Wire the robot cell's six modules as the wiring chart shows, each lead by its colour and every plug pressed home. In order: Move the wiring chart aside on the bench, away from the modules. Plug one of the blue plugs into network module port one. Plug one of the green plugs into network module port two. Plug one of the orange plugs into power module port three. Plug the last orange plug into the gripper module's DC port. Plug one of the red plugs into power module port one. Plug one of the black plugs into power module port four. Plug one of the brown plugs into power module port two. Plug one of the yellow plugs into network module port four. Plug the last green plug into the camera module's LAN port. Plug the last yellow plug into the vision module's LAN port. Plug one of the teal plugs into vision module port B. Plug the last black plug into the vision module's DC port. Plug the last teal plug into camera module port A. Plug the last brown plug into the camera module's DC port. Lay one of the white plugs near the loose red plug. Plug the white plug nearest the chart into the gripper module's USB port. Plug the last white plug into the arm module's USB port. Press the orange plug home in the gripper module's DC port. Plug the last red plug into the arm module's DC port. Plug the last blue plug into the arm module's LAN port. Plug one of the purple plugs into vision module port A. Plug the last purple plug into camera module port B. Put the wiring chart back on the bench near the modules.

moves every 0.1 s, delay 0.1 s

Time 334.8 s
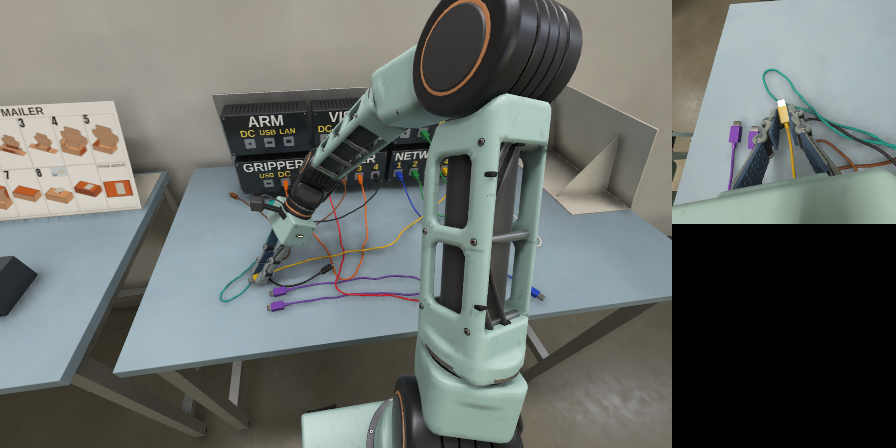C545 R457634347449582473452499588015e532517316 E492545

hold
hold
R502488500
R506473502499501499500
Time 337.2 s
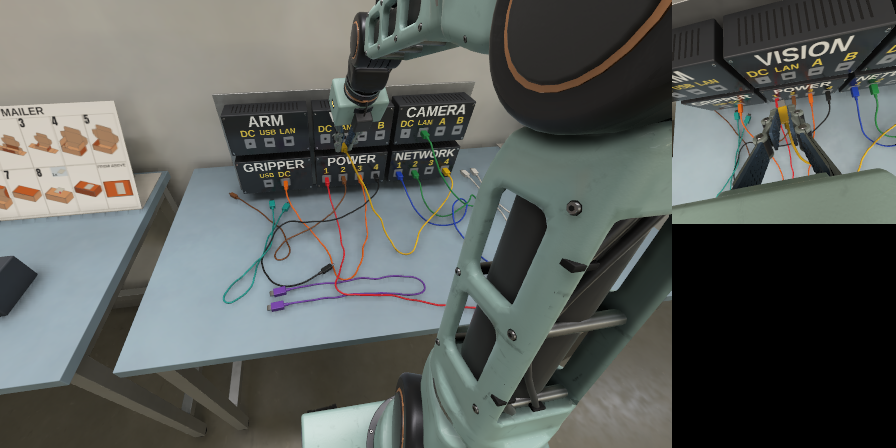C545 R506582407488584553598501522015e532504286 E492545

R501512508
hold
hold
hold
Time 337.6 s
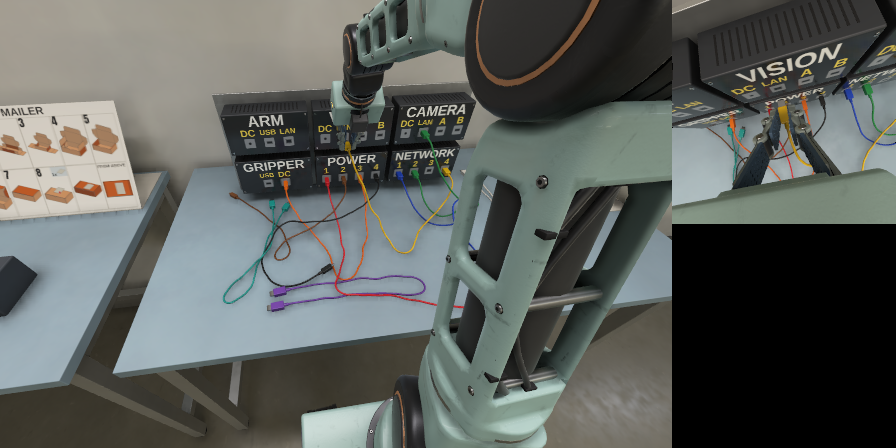C545 R507586411492584554599500515015e531505291 E492545

hold
hold
hold
R498501507500501500500
R497501514500502500500
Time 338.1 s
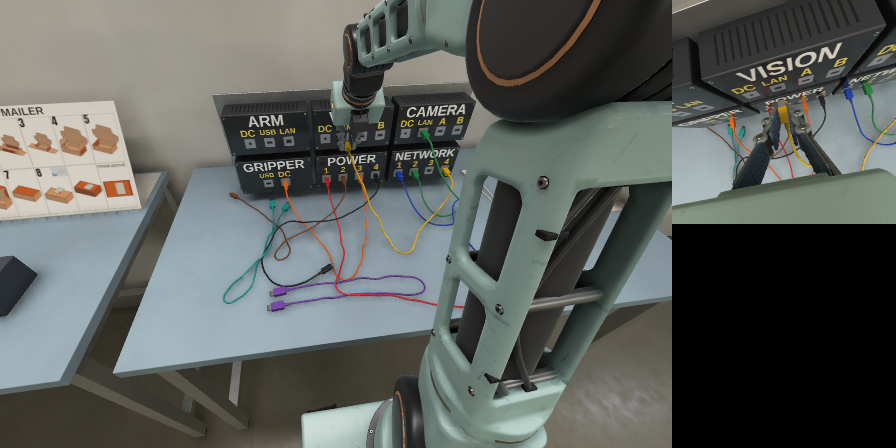C545 R507585412492584554599500515015e531505291 E492545

R498501514500502500500
R498500509
R499499508
R499500508
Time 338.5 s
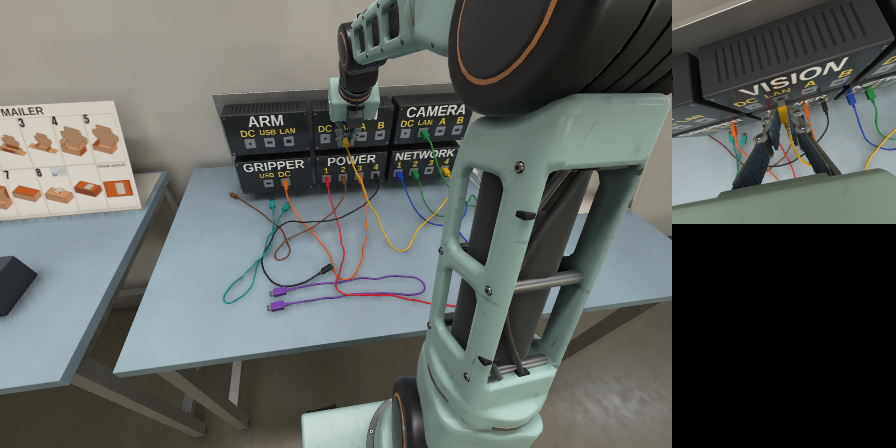C545 R506586417493584554599500513015e531507296 E492545

R499500505
hold
hold
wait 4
R499500507
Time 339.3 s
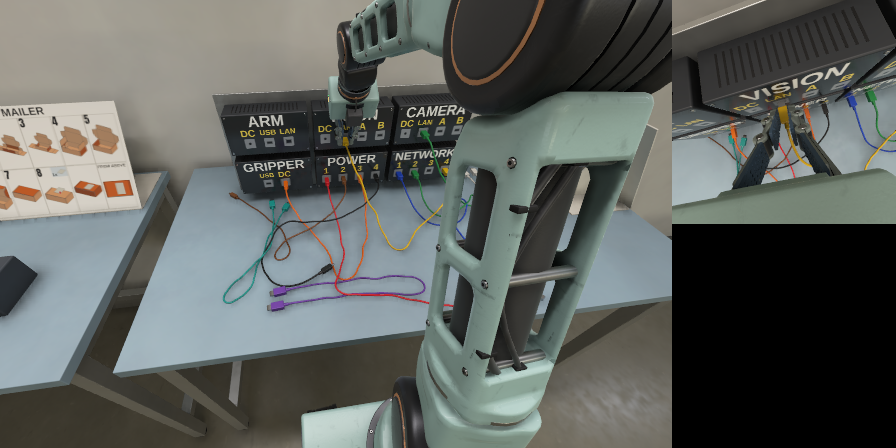C545 R506586418493584554599500513015e531508298 E492545

R499500511
R498500512
R498500514
R498500513
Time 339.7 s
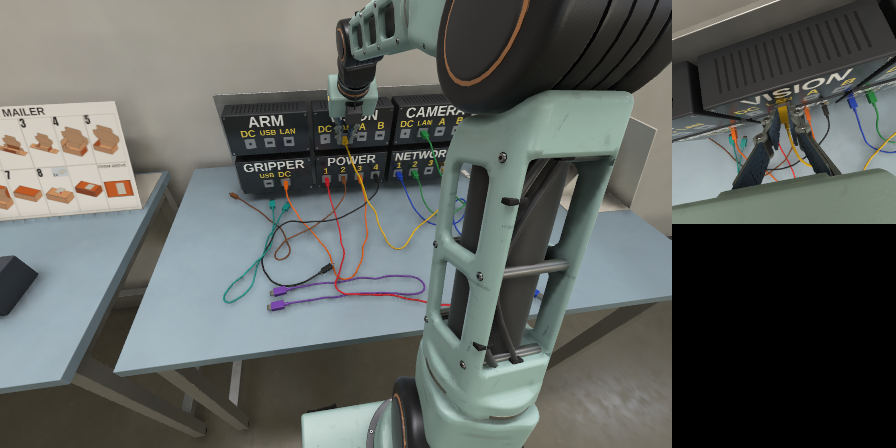C545 R505586421494585553599500513015e531509301 E492545

hold
R499500506
R499500503
R499500502
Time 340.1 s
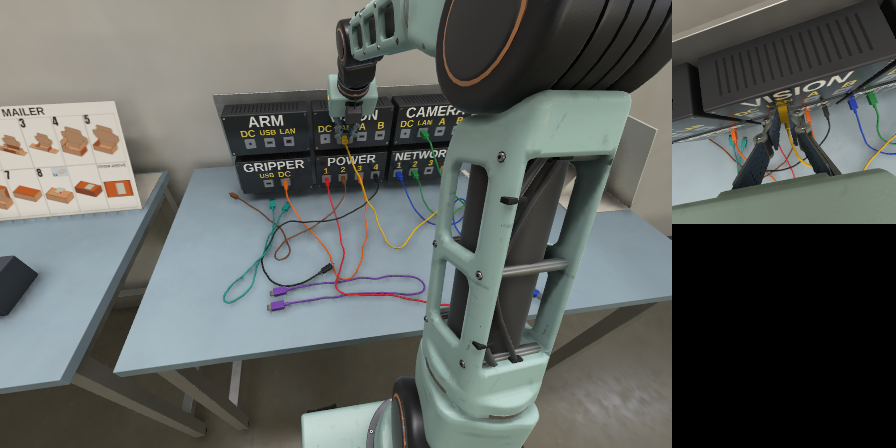C545 R505586421493584553599500513015e531509301 E492545

hold
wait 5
R500500502501500500510
R500498500501500500512
R500493496
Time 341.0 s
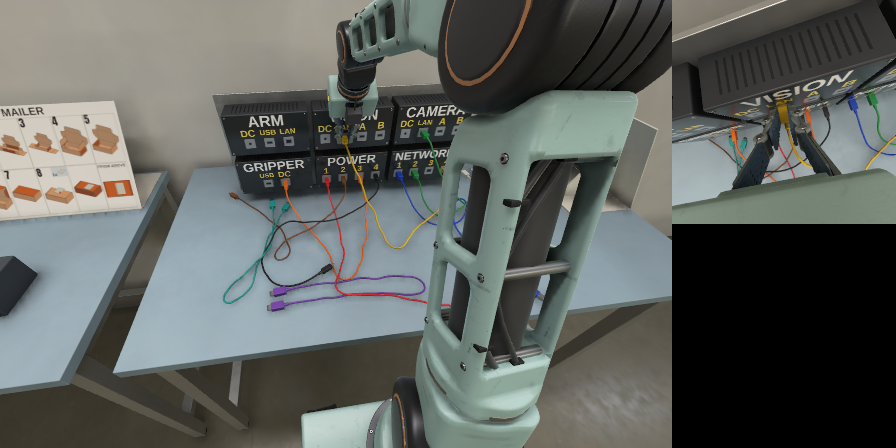C545 R505586421493584554599500513016e531508300 E492545

R498486490
R489483480500503500500
R476486474501506500500
R461501475501508500500
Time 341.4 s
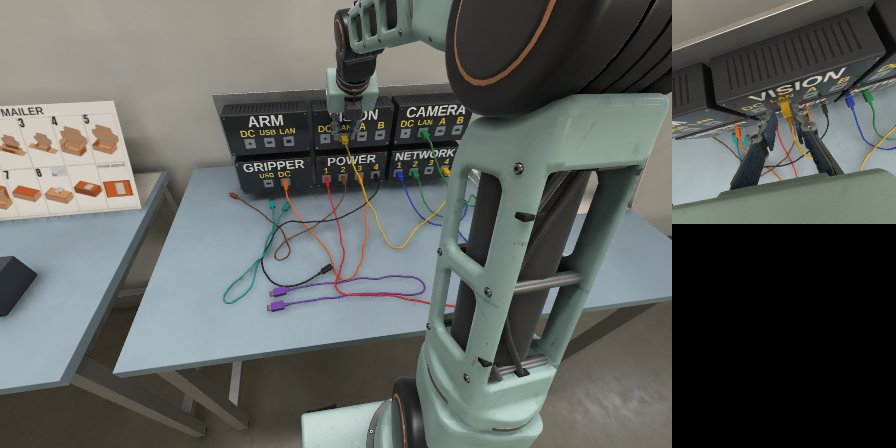C545 R504581416494583555599500511027e530507294 E492545

R451517479500510500500
R445525481500512500503
R444526481501512500500
R445525481501512500500
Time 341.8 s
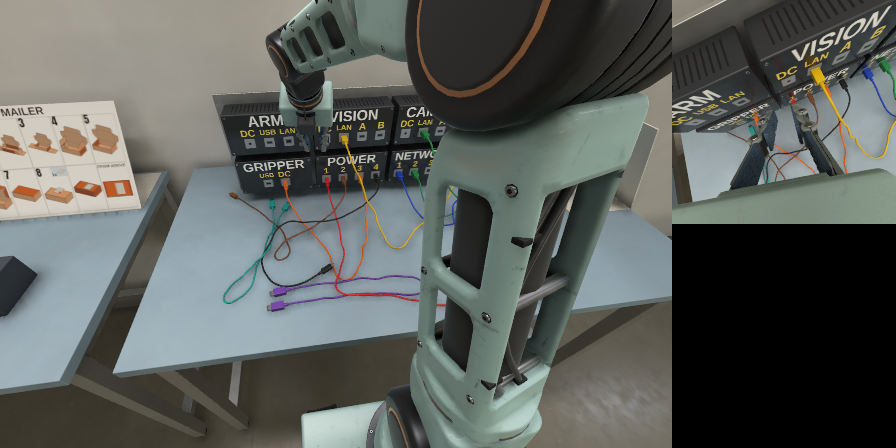C545 R484585405502583556600500496030e523506292 E492545

R447527482501512500500e472512520
R457534485500510500500
R470541489500506500500
R485539494500503500500
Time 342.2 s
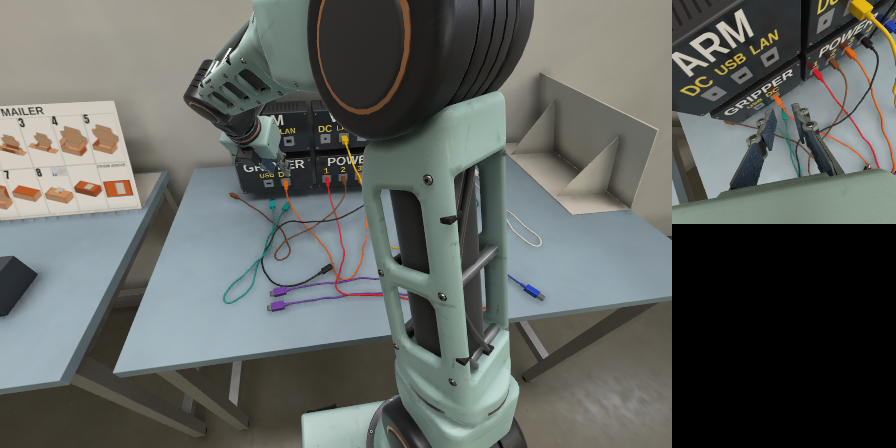C545 R462598398512582556598499479030e511511300 E492545

R496529498
R500515500500500501500
hold
R501500499
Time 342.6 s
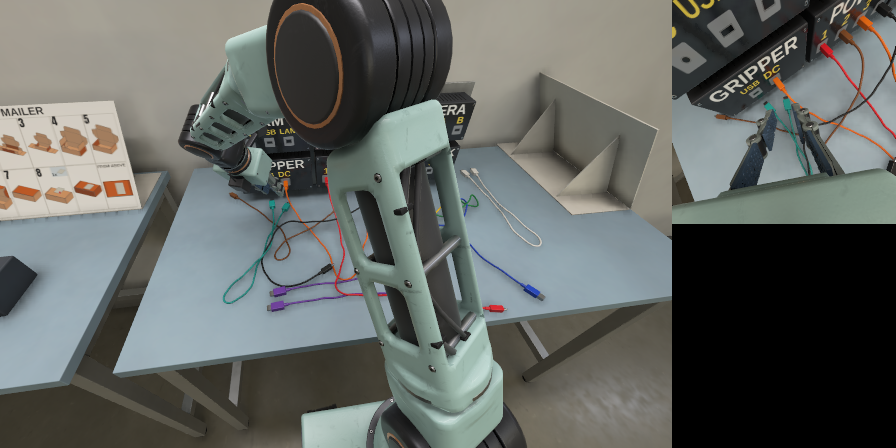C545 R458611396514582556597499476030e505515304 E492545

hold
hold
hold
hold
R502513508
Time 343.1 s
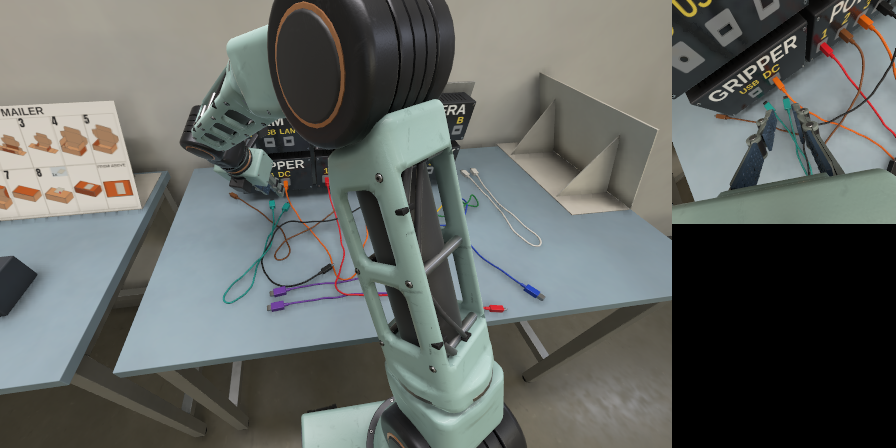C545 R458611396514582556597500477030e505514303 E492545

R505527515
R507536519
R507536519
R505531513
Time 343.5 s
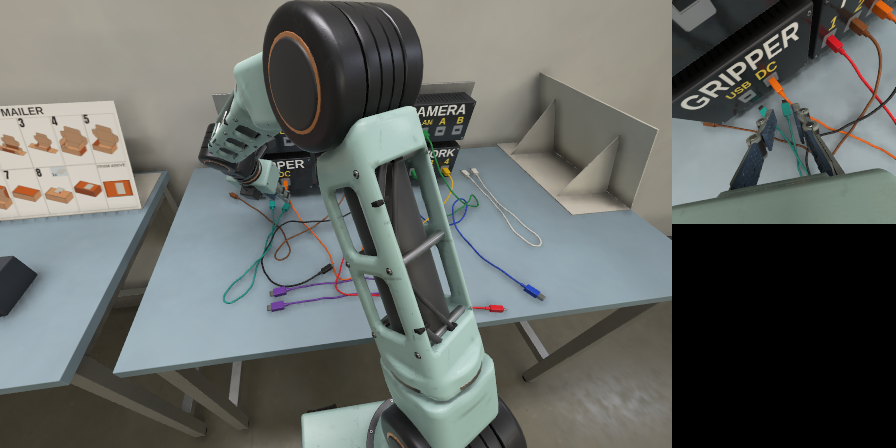C545 R460623402514582555597499476030e502519309 E492545

R503525507500501500500
R502521503
R500519502500500501500
R500512501
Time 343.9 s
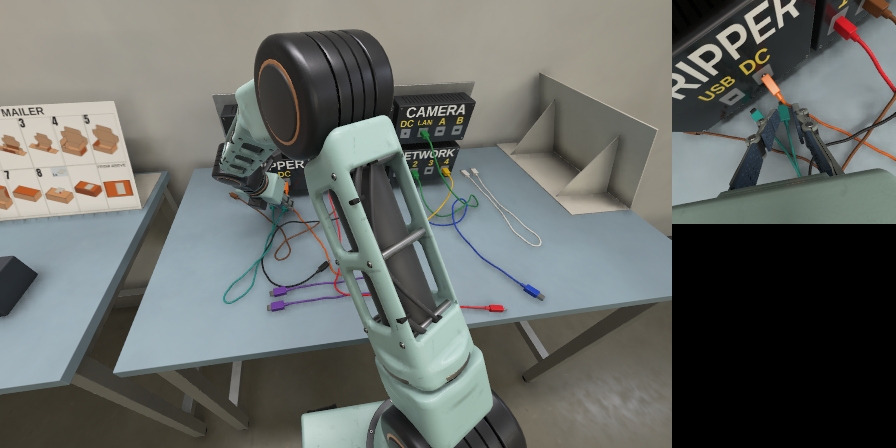C545 R461633405515582555597499475029e499523314 E492545

hold
hold
hold
hold
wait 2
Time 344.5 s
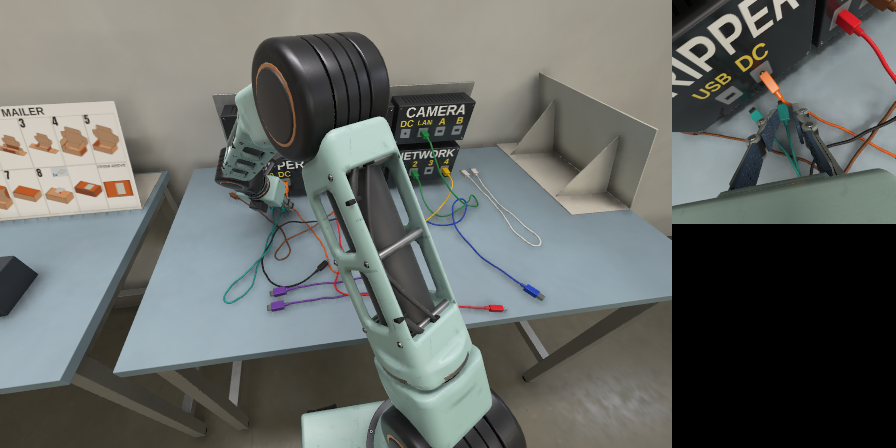C545 R461633406514582556597500475029e498524315 E492545

R500503501
R500502501499500500470
hold
hold
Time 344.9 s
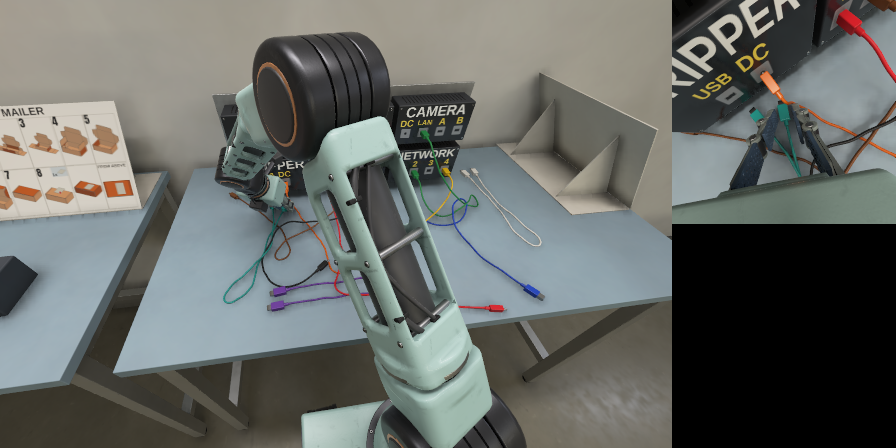C545 R461633406514582556597500476027e498524315 E492545

hold
hold
hold
hold
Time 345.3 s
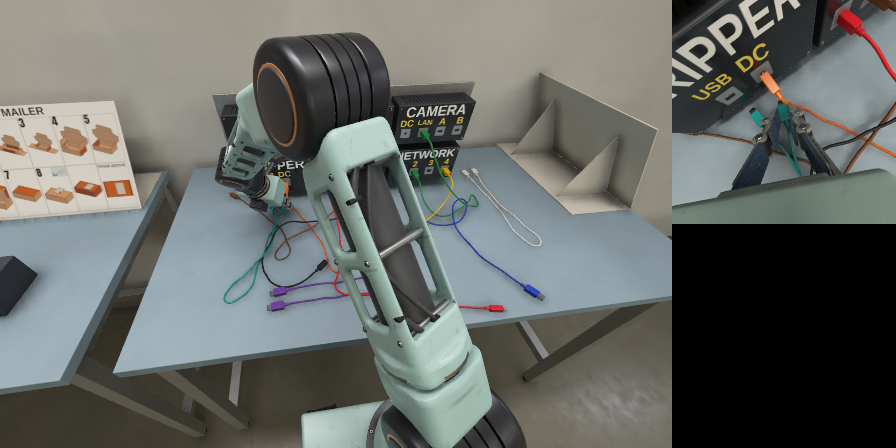C545 R461634406514582556597500476016e498524315 E492545

hold
R498492492
R495482482
R487473475
R482468474500500499500
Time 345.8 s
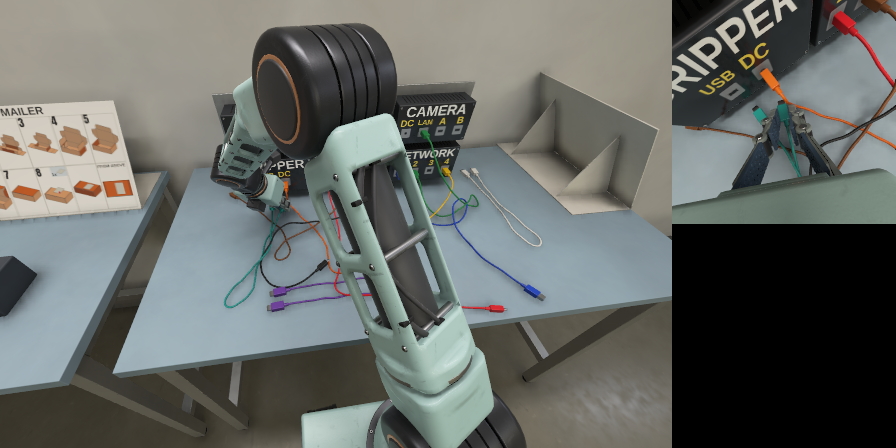C545 R460630402513582556597501476016e499521311 E492545

R482460476
R486451481
R498445489499499500500
R511444496500498500500
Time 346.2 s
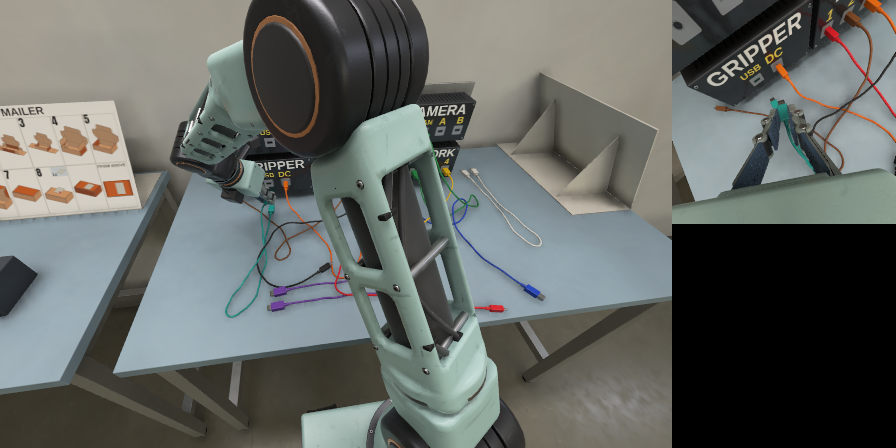C545 R453612391514582556597500476016e502515302 E492545

R532453502500496500500
R549466507500494500500
R559475510500492500500
R559479509499492500500
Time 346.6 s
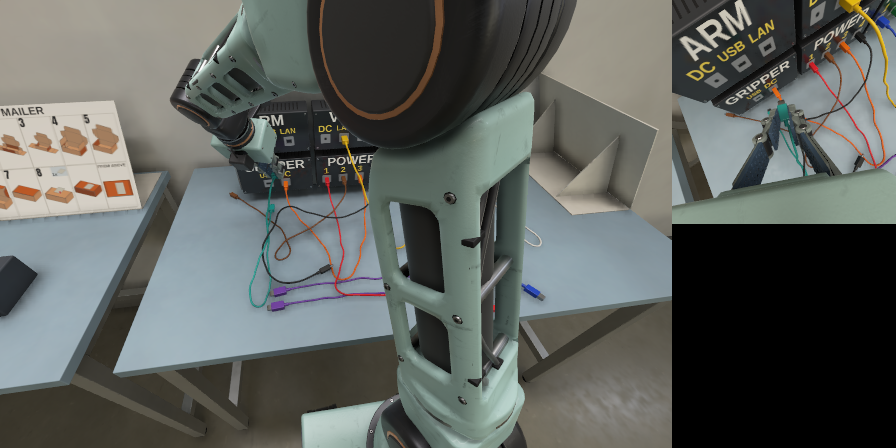C545 R466592392510582557598500482016e515507291 E492545

R559480510500492499500
R559481510500492499500
R560481511500492500500
R560482512500492500500
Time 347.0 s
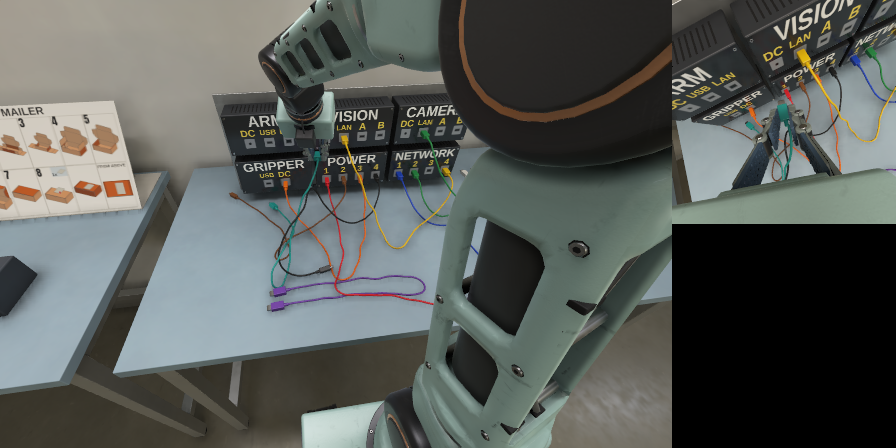C545 R492583396503582558600500495016e526503280 E492545

R560488518500492499500
R558496524501492499500
R553506529501492500500
R548511530500493500500
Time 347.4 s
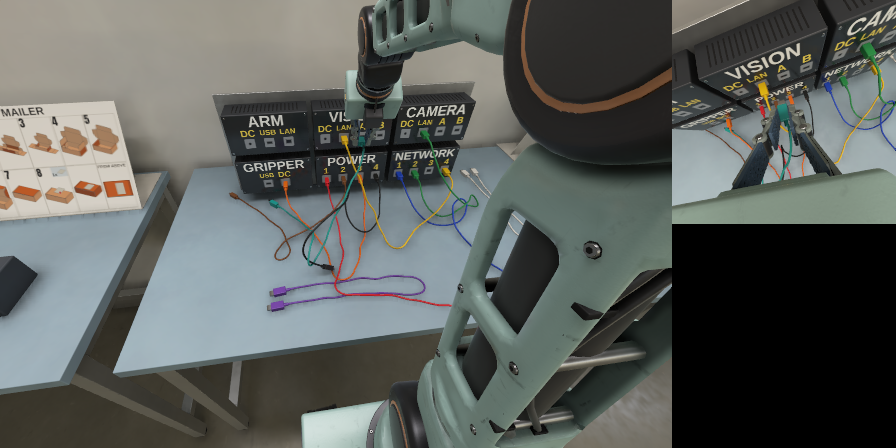C545 R518578404496582558600500507016e530503279 E492545

R529517524500496499500
R510520515501498499500
R500513506
hold
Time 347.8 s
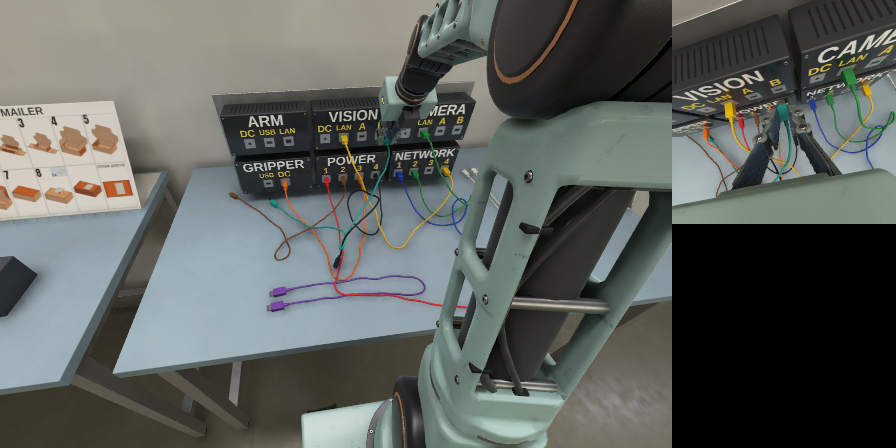C545 R532585415492582557599500514016e533505290 E492545

R499500500
hold
hold
hold
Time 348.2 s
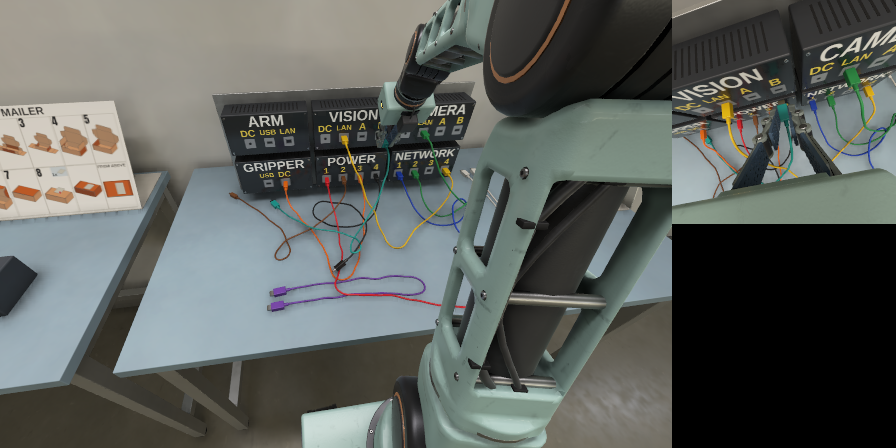C545 R532586416492581558599500514016e533506291 E492545

hold
R499500507502500501500
R499500513503500501500
R499501513503500500500
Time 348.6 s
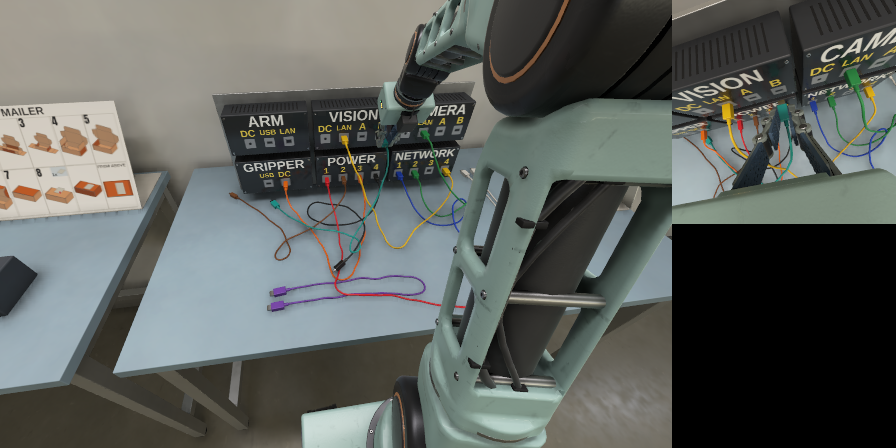C545 R531586417491581559599500514016e533506292 E492545

R499500510
R498499508
R499500508
hold
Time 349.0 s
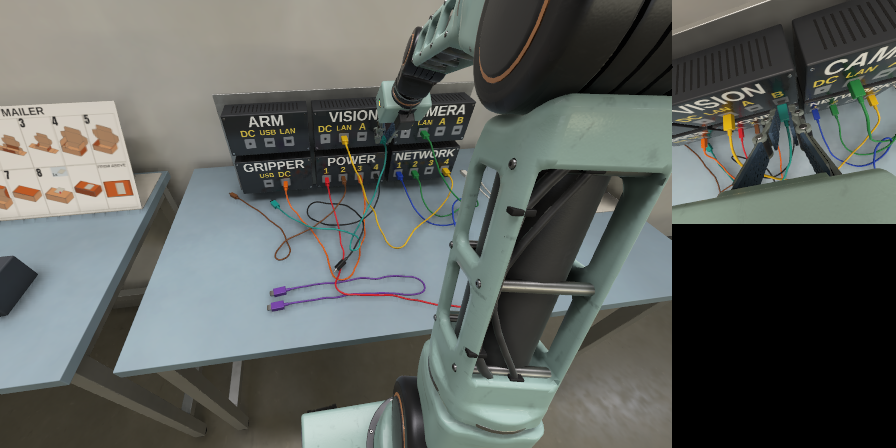C545 R531586421491579560599500514016e533507295 E492545

R499501505
hold
hold
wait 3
R499501510
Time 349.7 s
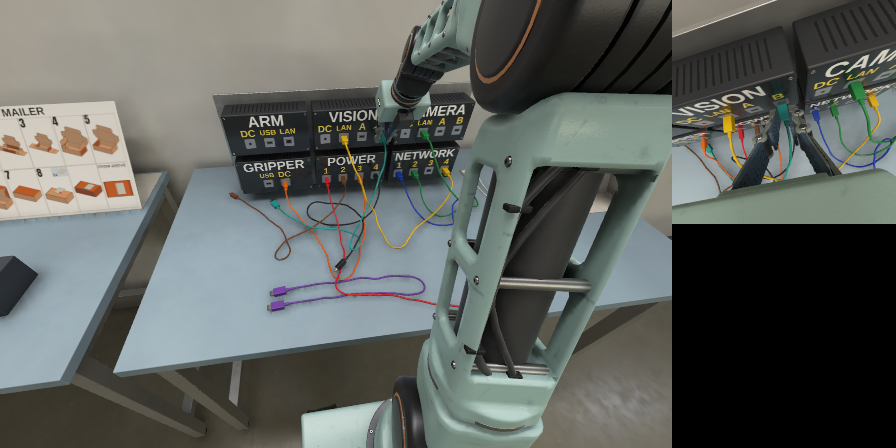C545 R531586422492579560599500514016e533507296 E492545

R498501515
R498501514
hold
R499501507
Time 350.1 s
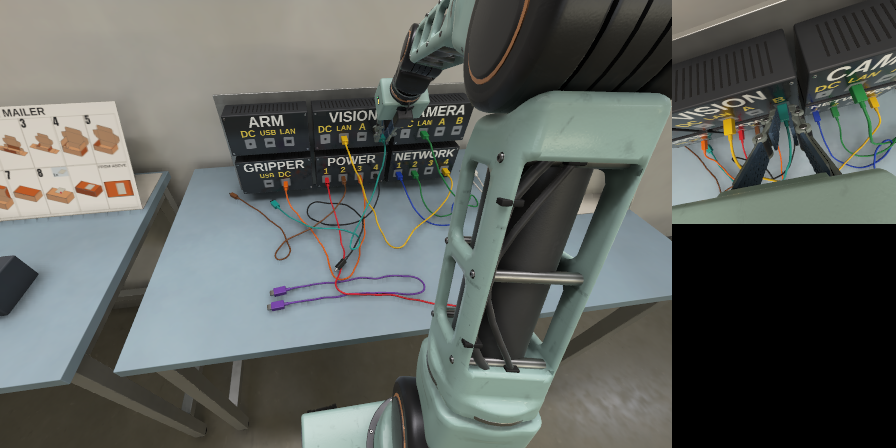C545 R530586424492580559599500514016e533508299 E492545

R499501503
hold
R500500503
hold
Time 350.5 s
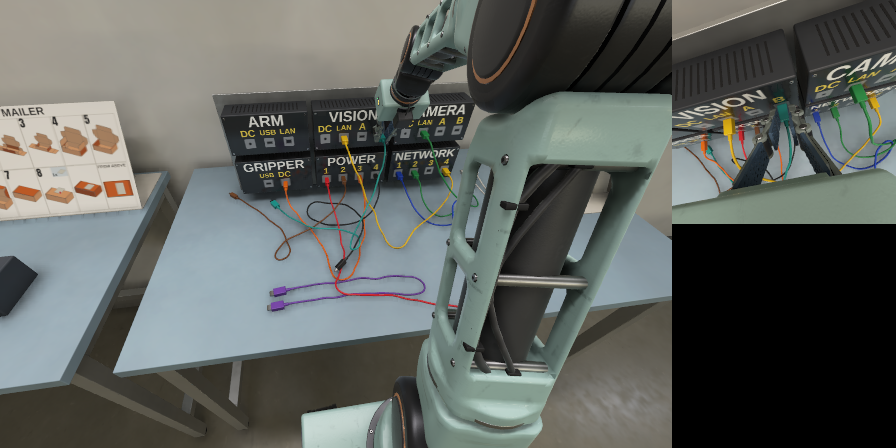C545 R530586423492579560599500514016e533507297 E492545

hold
hold
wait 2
R500500502500500500510
R500499500500500500512
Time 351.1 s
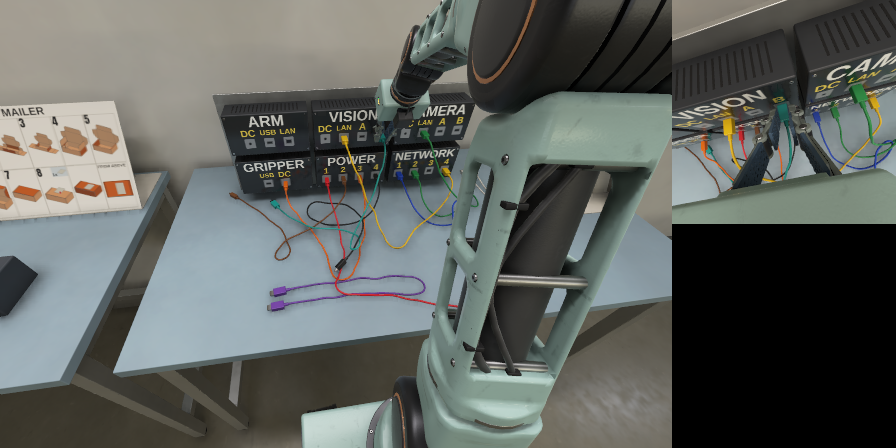C545 R530586423491579560599500514016e533507297 E492545

R501494495
R501485487501499500500
R501473475500495500500
R499465464498489500500
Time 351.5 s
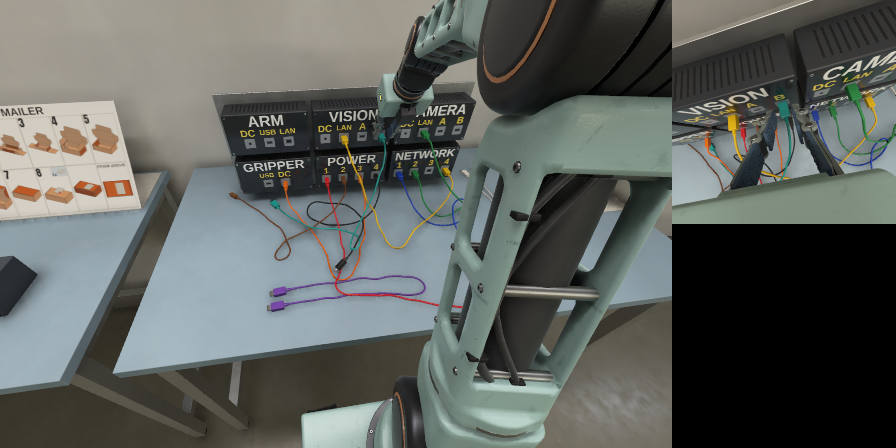C545 R531581419491579560599500516028e533506293 E492545

R496464459497481500500
R492468457497473500500
R491471458497470499500
R491471458496470499497
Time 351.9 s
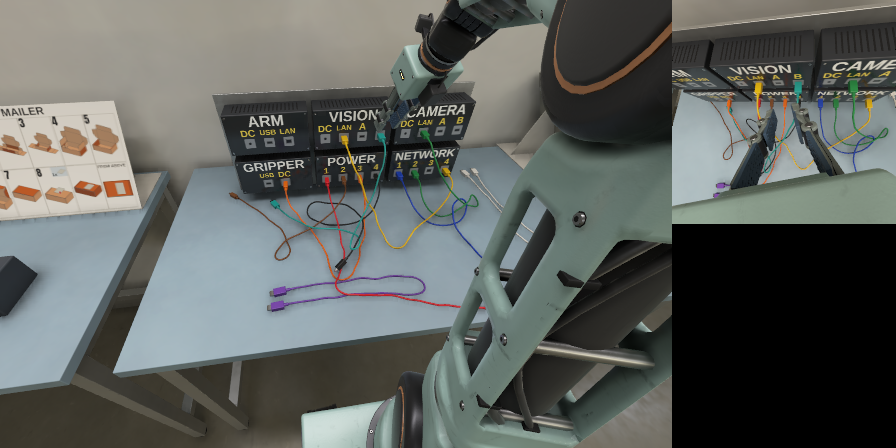C545 R529566401474581552589499546028e534503279 E492545

R491471457496470498497
R492471457497470498500
R492471456497470498500
R492472457497470498500
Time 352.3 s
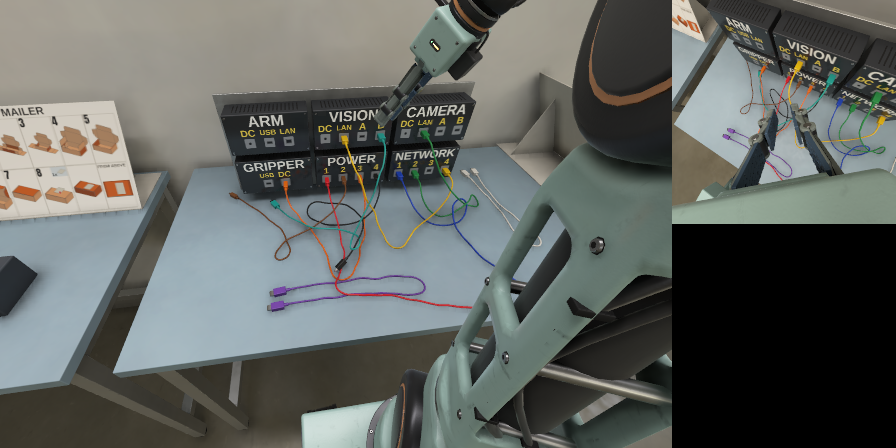C545 R526554382458584533560499580025e534502274 E492545

R491479460497470497500
R491489465497469497500
R489509474498469497500
R488530485498470497500
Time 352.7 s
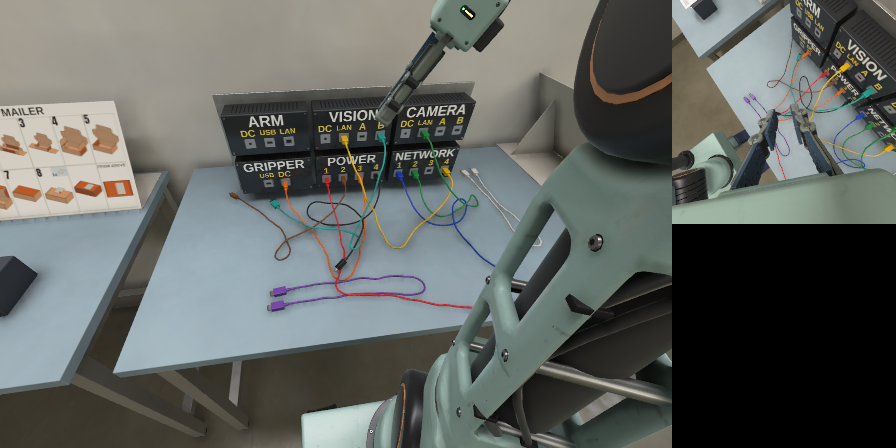C545 R522547365453587511519499598025e534502274 E492545

R487545493499470497500
R488553497500470497500
R487557498500470497500
R487556498501471497500
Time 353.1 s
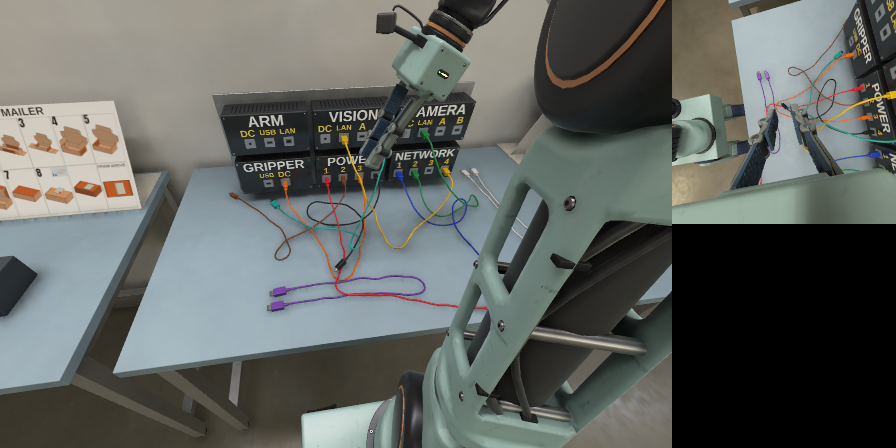C545 R516567362457590489474500596025e535503282 E492545

R487555498502472497500
R487555498502472497500
R487556499503471497500
R489552499503473497500
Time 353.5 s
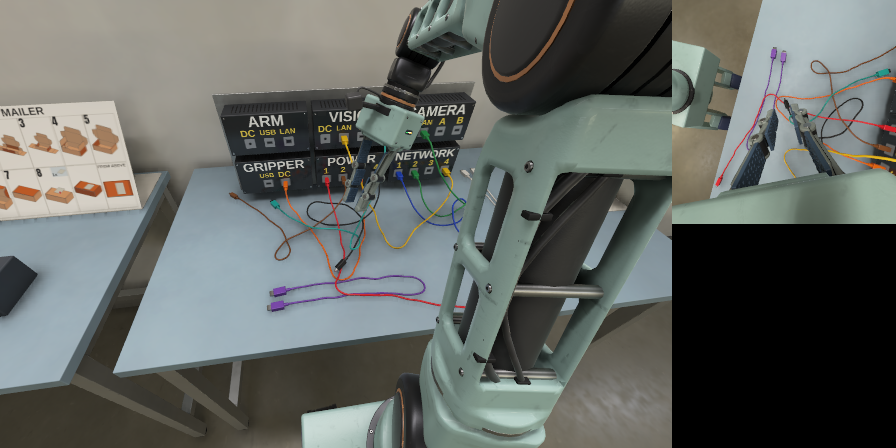C545 R511592362470592474435500576025e535506294 E492545

R491542499503478498500
R493529500502485499500
R497515499502492499500
hold
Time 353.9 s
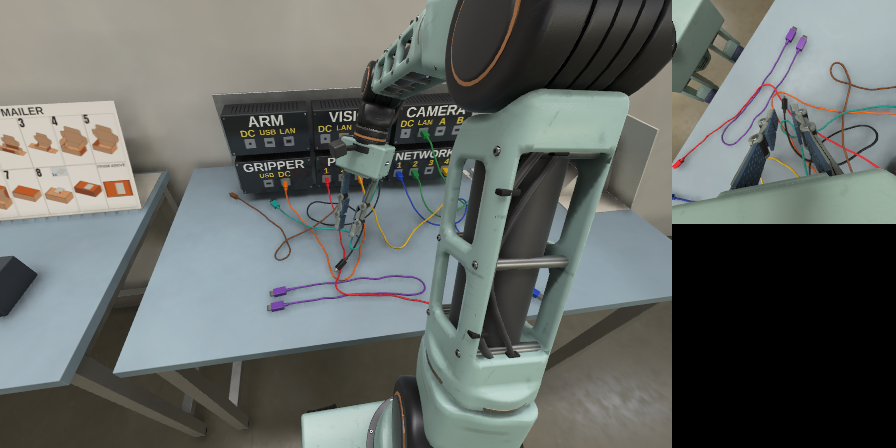C545 R507609361481593469415500553025e533510303 E492545

R500499500
hold
hold
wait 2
R498515496497506502500
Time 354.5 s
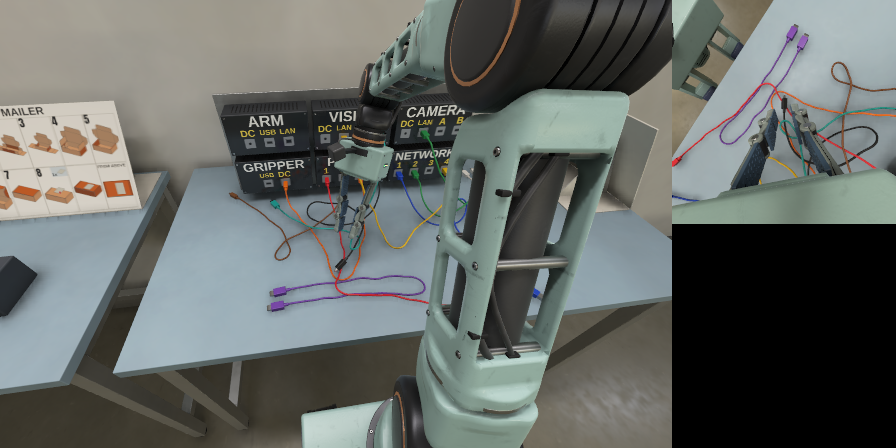C545 R507609361481594470415500552025e533510303 E492545

R497530492495513503500
R496540489494516504500
R496540489495517505500
R497534492497512504500
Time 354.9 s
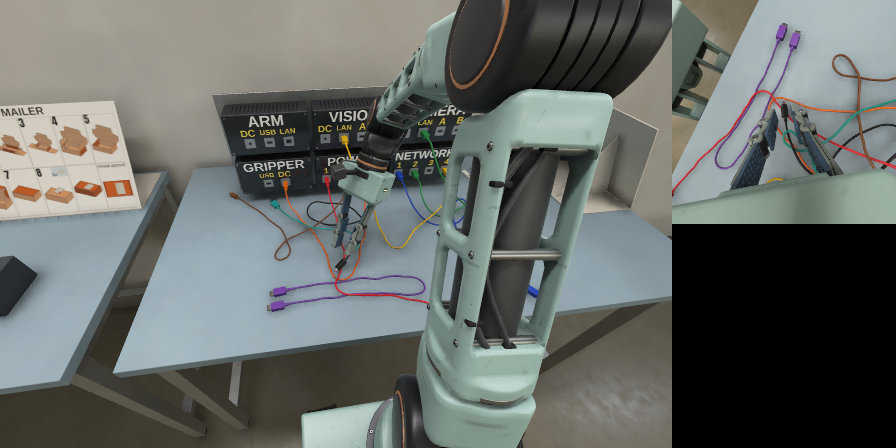C545 R505623358471590468426500567025e534512307 E492545

R499525497499506502500
R499519499
R500515500
R500508500500500500500
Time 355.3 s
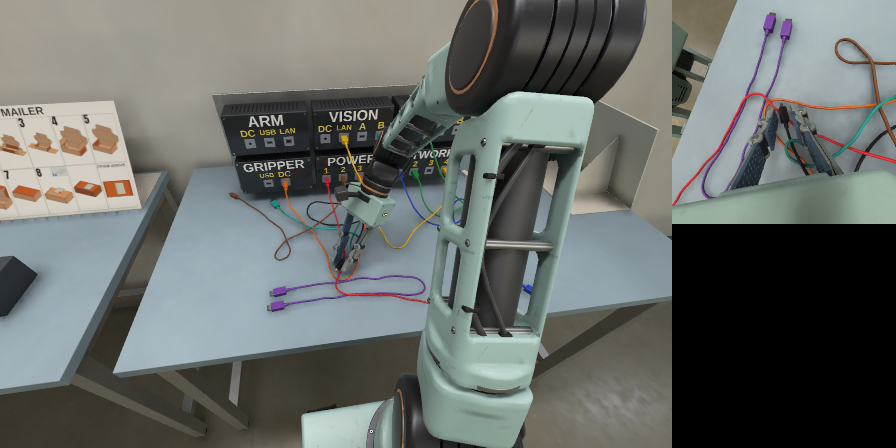C545 R505634356465588468432500574025e537515312 E492545

hold
hold
hold
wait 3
R500501500502500497500
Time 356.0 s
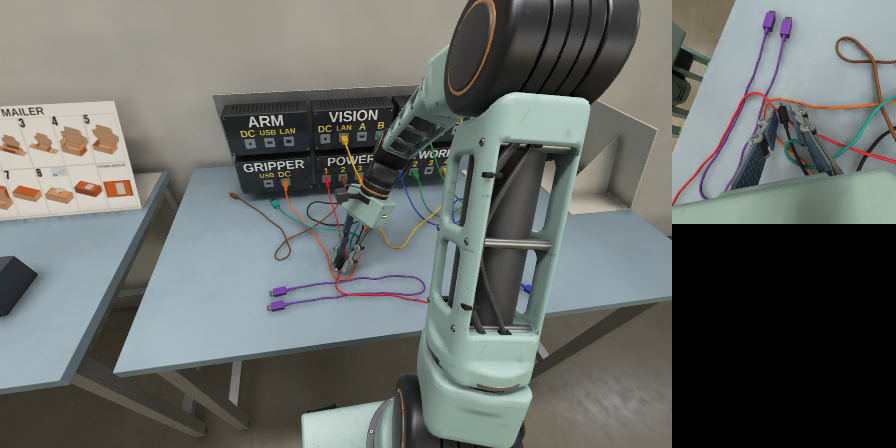C545 R505634357465588468432500574025e537515313 E492545

R499498499504500495500
R499496499509500490500
R499496499513500486500
R498497498512500487500
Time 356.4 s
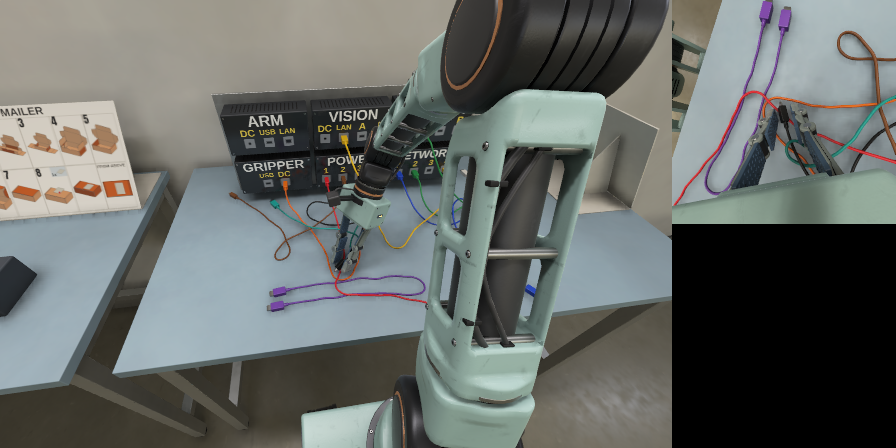C545 R504633356475594478432500574025e534512307 E492545

R499498499509500490500
R500499500505500494500
R500500499501500498475
R500500500
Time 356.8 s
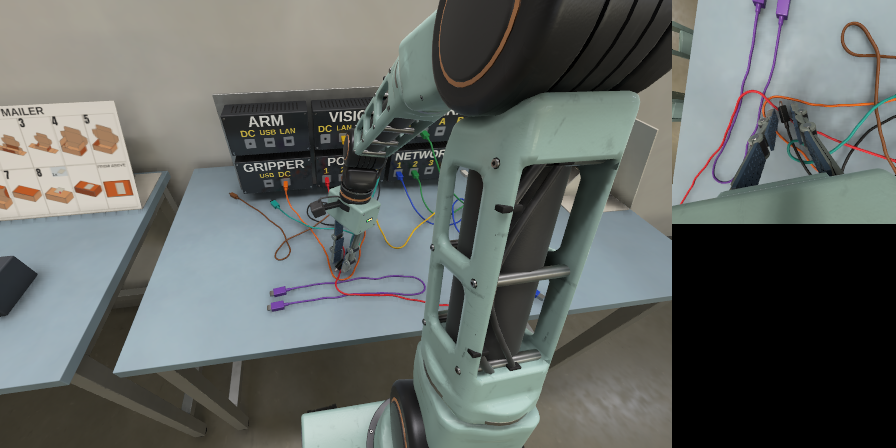C545 R504632356487599489432499574025e529508298 E492545

hold
hold
hold
hold
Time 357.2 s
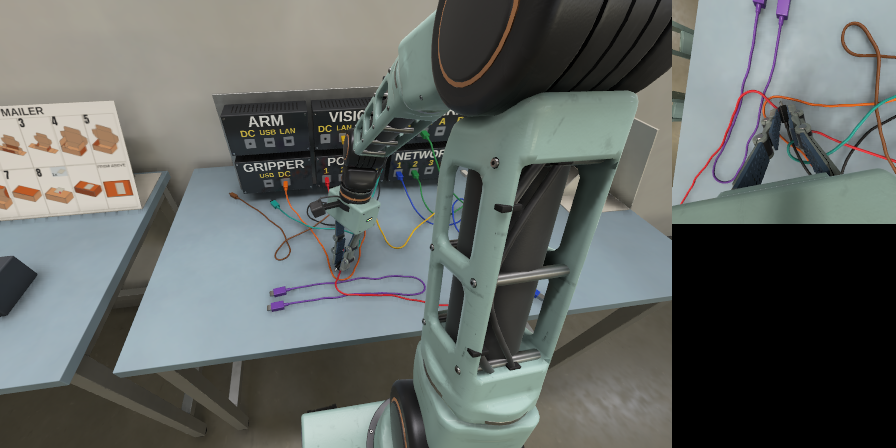C545 R504632355487598488432500574015e529508298 E492545

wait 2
R500500500500500500510
R500500500499501498504
R499500501494504493500
R497499502488508488500
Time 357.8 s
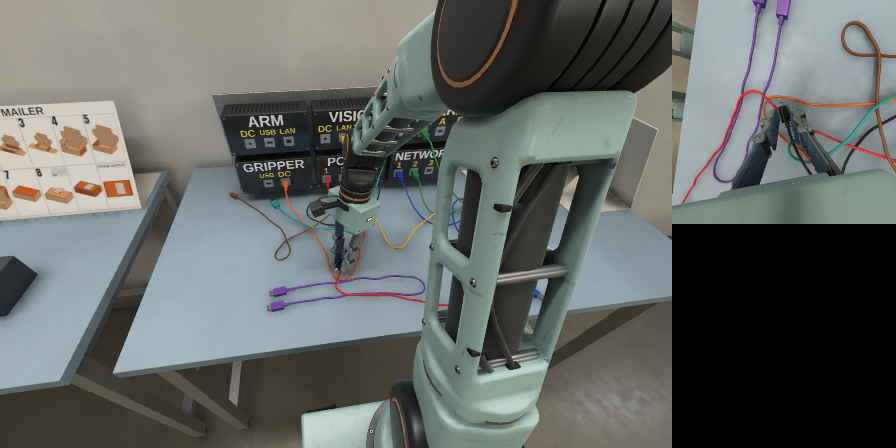C545 R504632356488599488433501574019e529508298 E492545

R497499503484510485500
R497500503482511484500
R498501502485509486500
R499501502489507490500
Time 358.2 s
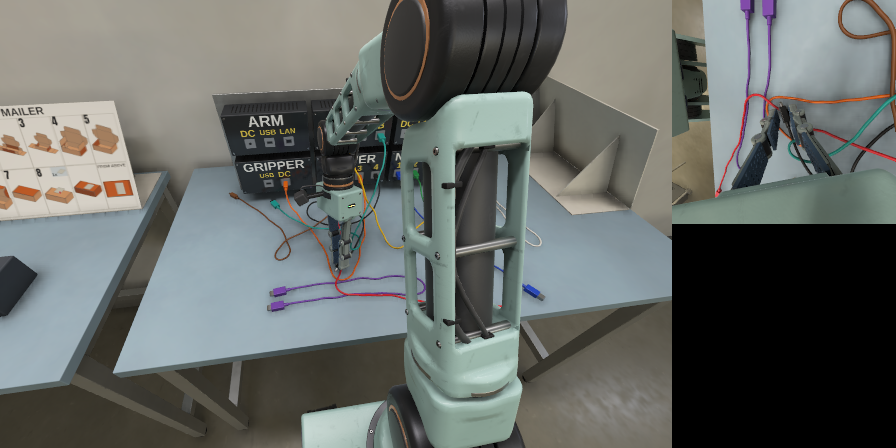C545 R503632357505594467447531579019e522515312 E492545

R499500500494504495500
R499500500498501499481
hold
hold
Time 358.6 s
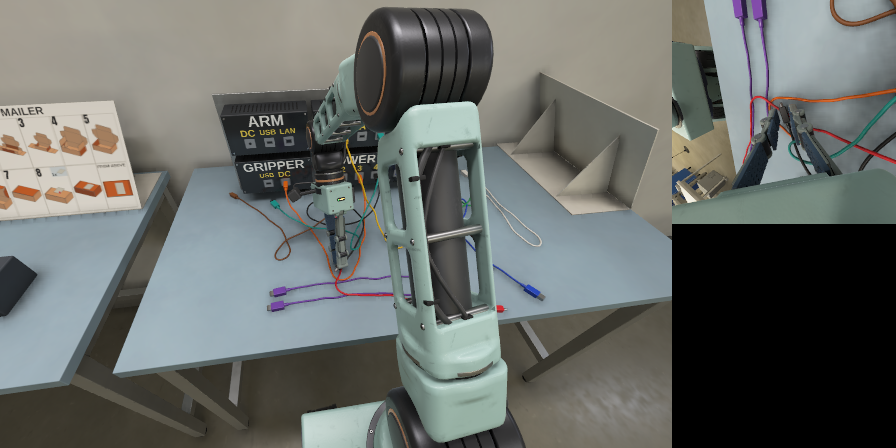C545 R502632357512589457456544579019e519521319 E492545

hold
hold
hold
hold
